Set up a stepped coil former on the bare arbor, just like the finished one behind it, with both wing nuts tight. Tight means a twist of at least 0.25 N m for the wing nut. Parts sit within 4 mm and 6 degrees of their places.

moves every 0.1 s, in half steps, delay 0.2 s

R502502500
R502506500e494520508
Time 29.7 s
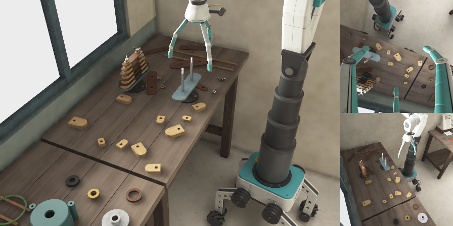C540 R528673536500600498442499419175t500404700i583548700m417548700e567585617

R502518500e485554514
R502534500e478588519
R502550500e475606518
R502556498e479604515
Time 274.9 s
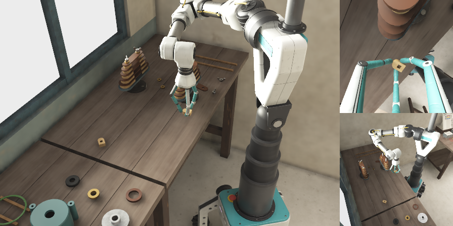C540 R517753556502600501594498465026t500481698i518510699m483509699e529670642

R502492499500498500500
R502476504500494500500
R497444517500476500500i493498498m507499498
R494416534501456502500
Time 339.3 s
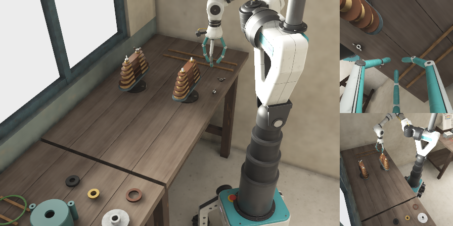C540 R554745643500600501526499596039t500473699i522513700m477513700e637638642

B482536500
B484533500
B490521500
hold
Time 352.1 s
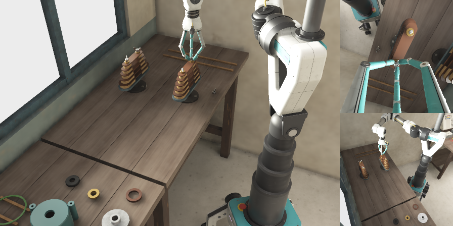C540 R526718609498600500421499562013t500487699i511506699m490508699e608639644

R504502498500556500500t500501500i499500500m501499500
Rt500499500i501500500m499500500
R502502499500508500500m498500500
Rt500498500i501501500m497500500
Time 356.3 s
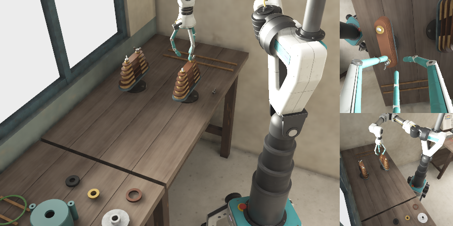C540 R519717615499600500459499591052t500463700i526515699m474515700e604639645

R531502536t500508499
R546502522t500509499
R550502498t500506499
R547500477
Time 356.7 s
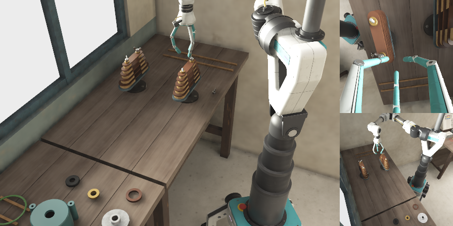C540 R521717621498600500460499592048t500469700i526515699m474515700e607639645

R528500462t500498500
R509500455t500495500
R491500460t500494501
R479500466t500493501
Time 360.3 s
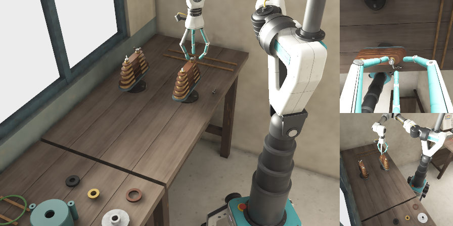C540 R529718614501600502590498544049t500468700i526515699m473515700e613635643

R517502489500628500500e515492495
R517500485500628500500t500503499e513486494
R514500478499628498500t500505499e503486496
R509500473501628497500e494490501
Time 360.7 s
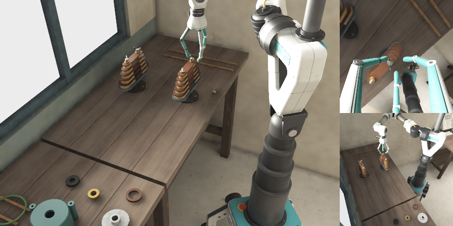C540 R532718612501600500595499469050t500466700i526515699m473515700e615633642

R504500467501626497500t500507499e484494504
R498502465501626497500t500508499e476496505
R489500465500628500500t500509498e470498506
R482502464500626500500t500510498e460502509
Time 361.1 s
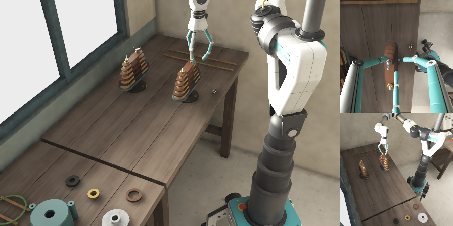C540 R533717608501600499546499411051t500465700i526515699m473515700e614631642

R476502469499612498500t500511498e456508511
R479502475499588498500t500512498
R501502484497534499500t500514498
R526502494498478501500t500515497
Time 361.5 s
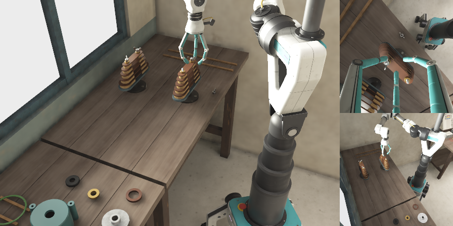C540 R529718603501600499475499403051t500464700i526515699m473515700e607632644

R538500519498426501500t500515497
R537500542500392500500t500514497e564492484
R507500550500374500500e537506493
R477502543500366500500t500498501e497518504
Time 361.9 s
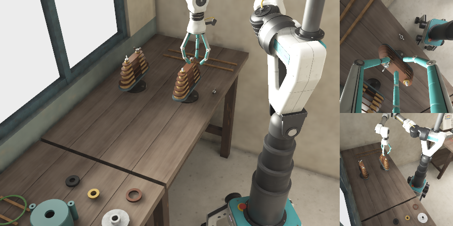C540 R533718605501600498492498400044t500475698i526515699m473515700e609630643

R464502522500364500500t500491502e473522509
R469502504500362500500t500491502e473518509
R482502495500362500500t500494501e481514507
R493500495501362502500e493512504
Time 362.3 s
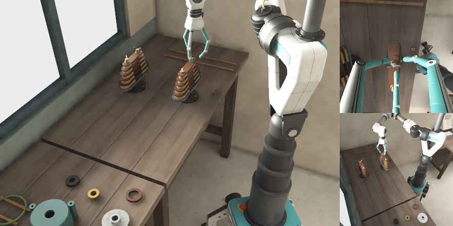C540 R529718612502600499568498426045t500473699i526515699m473515700e611632643

R500500496501362502500e503508501
R503500496501362502500
R504502498500362500500
R502502499500362500500e503508501
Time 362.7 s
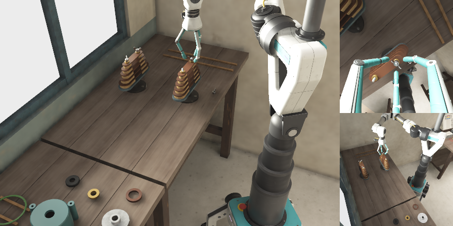C540 R526718612502600501600498503048t500470699i526515699m473515700e609635644

R502500499500362500500
R501500497501362502500
R501500497500362500500e501512502
R501500497500362500500
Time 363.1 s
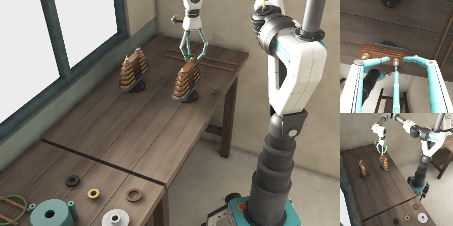C540 R526718611500600502563499578048t500470699i526515699m473515700e609636644

R499500498500364500500
R502502499500364500500
R501500497500362500500e503508501
R501500497500362500500
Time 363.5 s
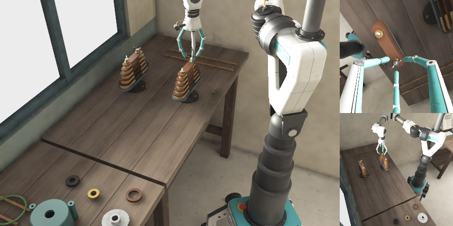C540 R526718610499600501483499599048t500470699i526515699m473515700e609637644

R501500497500364500500
R501502497500372500500e503508501
R501500497500410500500
R501500497500454500500
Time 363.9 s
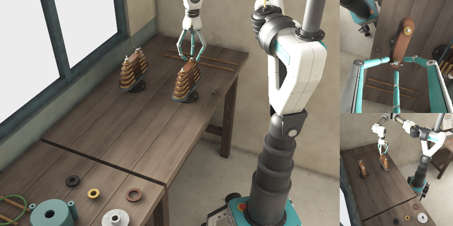C540 R527718610498600500415499552048t500470699i526515699m473515700e609638644

hold
hold
hold
R487502506500464500500
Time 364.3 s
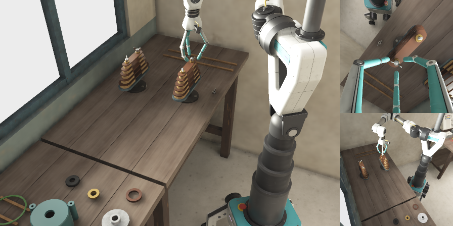C540 R527718610498600499403499525048t500470699i526515699m473515700e609639644

R477504512500436500500
R476504510500446500500
R485502501500482500500
R498500496500520500500
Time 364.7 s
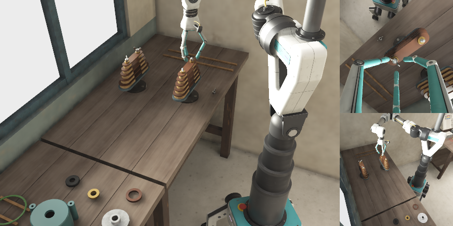C540 R524718611499600498400499501048t500470699i526515699m473515700e607639645

R503500496501544502500
R506500499501562502500e510500497
R505500502500574500500
R504500500500580500500
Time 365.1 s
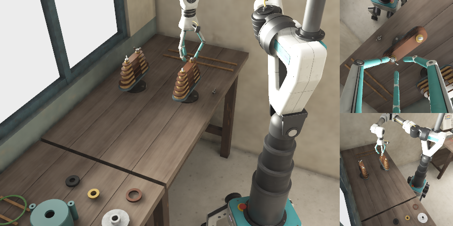C540 R523718611498600499401498514048t500470699i526515699m473515700e605639645

R503500496500582500500
R502500495500584500500e504500500
R500500496500584500500
R499500498500588500500
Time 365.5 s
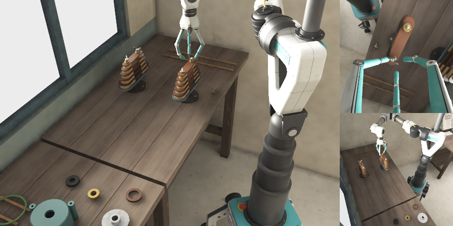C540 R524718613498600500419499558048t500469700i526515699m473515700e607638645

R500500500501594502500
R504500500501610502500e516494496
R507500501501622502500
R507500501499616503500t500502500
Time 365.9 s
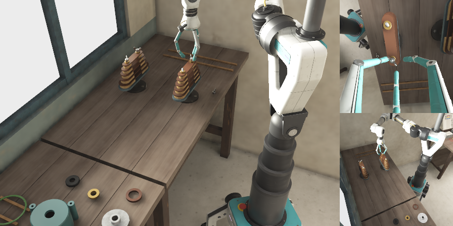C540 R525718614499600501461499592049t500468700i526515699m473515700e607638644

R501500502500598504500e520492495
R492500502502564504500
hold
R478502504501514502500
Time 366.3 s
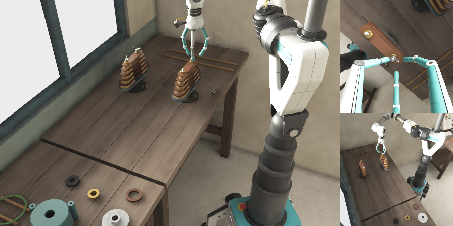C540 R529718614500600501524499597047t500470700i526515699m473515700e611636643

hold
hold
R472502507502480504500
R468502507502452504500
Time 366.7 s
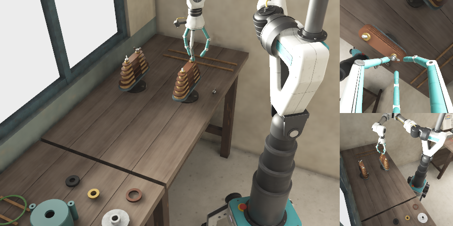C540 R529718614501600501530499595047t500471700i526515699m473515700e612636643

R464500504501422502500t500499499e481514507
R466500499501408502500e477518507
R470498493499404503500
R477498489499410503500
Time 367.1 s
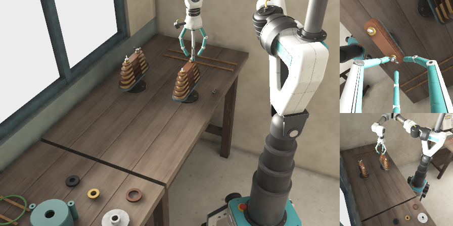C540 R527718614500600501496499600048t500469699i526515699m473515700e610636644

R485498487501420502500
R492498488501434502500t500501500
R502492486501458502500
R514484484
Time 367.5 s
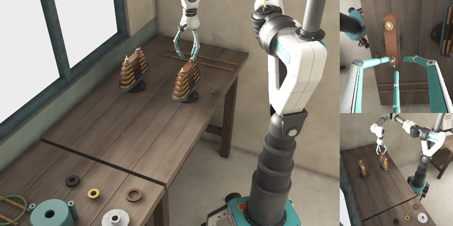C540 R524718613498600501445499583048t500469699i526515699m473515700e607638645

R522466482500492500500t500500501
R533456481500492500500t500501501i498499501m503498500e530502494
R559468480500480500500t500503500i496498500m505497499
R590496478499468498500t500515496i481489495m519489494
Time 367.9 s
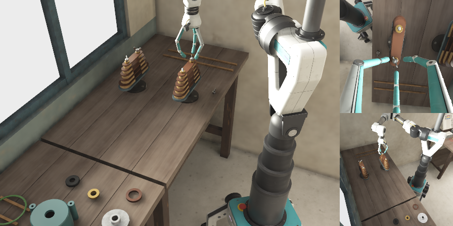C540 R526714610498600500434498575048t500470700i526515699m474515700e609638644

R614538473499458498500t500504499i495497499m504498499
R619572470499454498500t500498501i504502501m495503502e616494456
R600600473500462500500e596500459
R571614481500474500500e556508474
